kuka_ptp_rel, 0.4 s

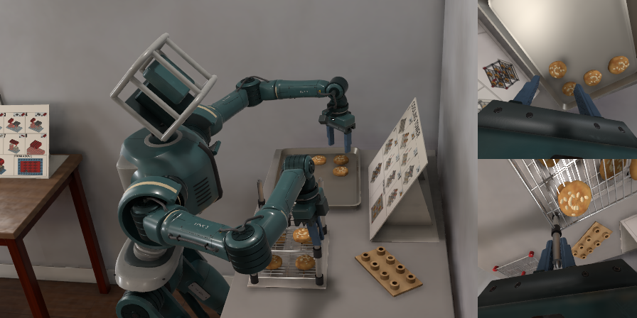R joints 98 36 -88 113 -91 94 -87, 430 -118 159, 17 -5 -98, 28 96 0, 14. L joints 87 69 -81 84 -92 95 -121, 473 456 115, 0 0 -100, -71 71 0, 68. Torso joints 367. Base. Camera 539 -1399 1127, -19 85 -49, 98 16 -11

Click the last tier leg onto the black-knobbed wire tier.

R: PTP_REL {A1 -1.47, A2 -0.12, A3 -1.00, A4 0.04, A5 -1.72, A6 -1.22, A7 0.17}
R: GRIP(0.0)
L: PTP_REL {A1 0.00, A2 -0.25, A3 -0.03, A4 -0.33, A5 -0.03, A6 0.05, A7 -0.08}
